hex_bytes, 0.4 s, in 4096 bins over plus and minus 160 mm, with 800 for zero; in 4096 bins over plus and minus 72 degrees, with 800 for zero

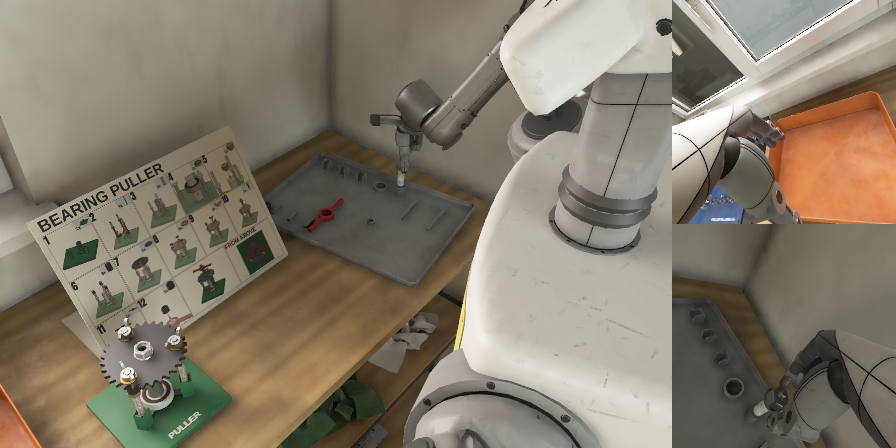R 160 752 1160, 0 100 0, 10 0 100, 19, tips 14 26 135, 17 75 135, 7 47 80, -11 44 71. L -446 512 246, 0 100 -1, 95 0 -32, 104, tips 9 10 133, 25 -112 135, 6 -113 135, -11 -113 131. Base. Camera 854, 0 63 78, 100 0 0

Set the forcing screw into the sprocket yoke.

8188007FD800800800D23800800800800800800800800800800800800800800800800800800000800800800800800800800800800800800800800800800
